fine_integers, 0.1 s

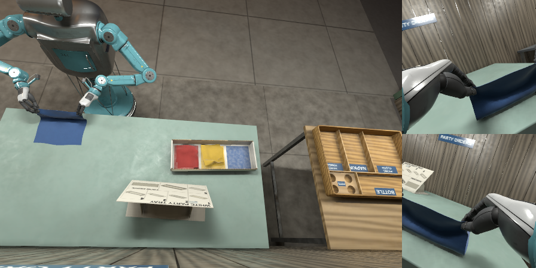R 492 -146 895, 49 49 -72, 83 -1 56, 0, tips 15 39 125, 22 50 125, 4 47 126. L 492 80 895, 49 -49 -72, -83 0 -56, 0, tips 15 -41 125, 20 -50 126, 4 -47 126. Base. Camera 1133 638 2076, -42 11 -90, 0 99 13
49231,-14566,89543,18634,21730,11464,0,1527,3872,12489,2155,4952,12543,397,4718,12564,49227,7977,89518,-18546,21823,-11494,0,1452,-4105,12508,2028,-5014,12555,409,-4746,12602,0,0,0

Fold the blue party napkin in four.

50711,-14561,89770,20122,22533,10482,0,1681,5518,11886,1975,3838,12070,497,4168,12238,50683,7861,89703,-20063,22621,-10538,0,1677,-5699,11945,1959,-3934,12165,488,-4239,12258,4,23,1
